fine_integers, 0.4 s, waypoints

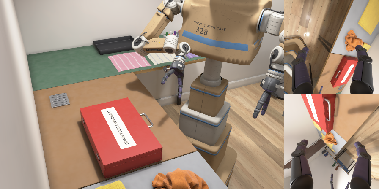R 395 -63 185, 82 21 -54, -58 39 -72, 126, tips 0 -75 146, 0 74 146. L 450 354 246, 44 -4 -90, 89 -10 44, 126, tips 0 75 146, 0 -74 146. Base. Camera 1439 428 905, -70 -45 -55, -54 84 1
39533,-6296,18527,-12970,17418,-4466,12610,0,-7470,14595,0,7399,14642,44969,35383,24637,20672,18551,4363,12610,0,7503,14573,0,-7377,14634,0,0,0

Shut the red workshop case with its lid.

39919,-6633,18330,-12958,17508,-4358,12610,0,-7446,14531,0,7392,14648,45369,35074,24580,20714,18507,4394,12610,0,7602,14557,0,-7385,14634,-589,324,-8
